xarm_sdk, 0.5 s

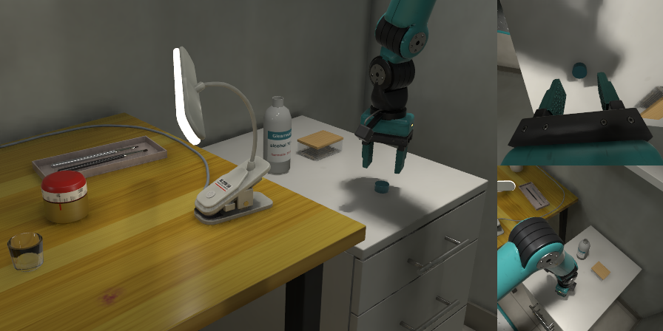R 631 -159 64, -1 0 -100, 93 38 -1, 54. Camera -65 829 588, 68 -61 -41, -67 -75 0
arm.set_servo_cartesian([631.1, -158.9, 63.6, -179.7, -0.2, 112.3])
arm.set_gripper_position(489)

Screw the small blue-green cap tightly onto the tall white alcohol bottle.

arm.set_servo_cartesian([630.0, -159.3, 37.1, -179.7, -0.2, 112.2])
